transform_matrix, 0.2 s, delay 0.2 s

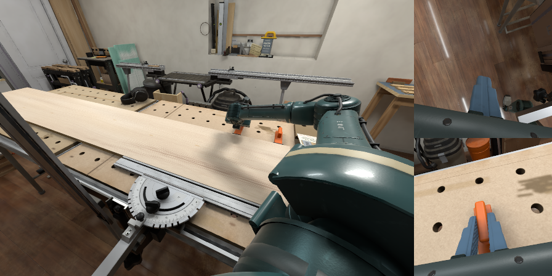R 460 -671 39, 30 -71 -64, -92 -39 0, 15. L 436 206 166, 31 1 -95, -16 -98 -7, 0. Base. Head -45 35. Camera 91 -62 433, 58 -58 -57, -71 -71 0
right matrix: 0.247 -0.923 0.296 0.460 -0.589 -0.385 -0.710 -0.671 0.769 0.001 -0.639 0.039; gripper: 0.015
left matrix: 0.937 -0.162 0.309 0.436 -0.174 -0.985 0.013 0.206 0.302 -0.066 -0.951 0.166; gripper: 0.000
base: 0.000 0.000 0.000
head: -0.784 0.611

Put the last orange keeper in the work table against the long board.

right matrix: 0.250 -0.923 0.293 0.460 -0.595 -0.385 -0.705 -0.671 0.764 0.002 -0.645 0.036; gripper: 0.050
left matrix: 0.937 -0.162 0.308 0.436 -0.175 -0.985 0.013 0.206 0.301 -0.066 -0.951 0.165
